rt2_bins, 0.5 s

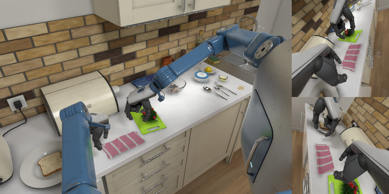R 580 -377 1039, 4 1 -100, 100 4 4, 30, tips 21 30 176, 22 102 178, 9 62 105, -14 57 94, -30 55 85. L 705 -195 1037, -1 2 -100, -1 100 2, 30, tips 21 -30 176, 22 -102 178, 9 -62 105, -14 -57 94, -30 -55 84. Camera 370 439 1765, 16 -80 -58, -98 -19 -2

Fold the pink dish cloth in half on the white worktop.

0 175 116 83 128 103 140 197 128 128 128 128 128 128 128 128 128 128 128 128 128 128 128 158 92 82 155 127 114 198 128 128 128 128 128 128 128 128 128 128 128 128 128 128 128
